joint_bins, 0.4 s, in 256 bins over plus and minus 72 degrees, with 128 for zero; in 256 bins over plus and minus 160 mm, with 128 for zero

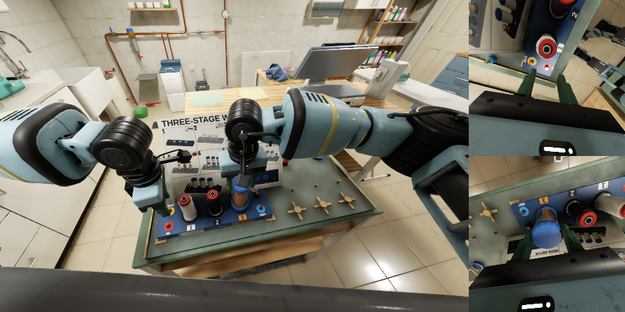R joints 110 15 -90 102 -88 90 -107, 411 -1 1019, 0 0 -100, -25 97 0, 55. L joints 115 52 -96 133 93 -87 13, 343 197 1015, 0 0 -100, -93 -37 0, 42. Torso joints 472. Base. Head 3 45. Camera 151 4 1394, 71 4 -71, 5 -100 0

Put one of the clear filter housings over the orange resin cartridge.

128 128 128 128 127 128 128 106 128 128 128 128 128 128 128 97 128 128 128 128 128 128
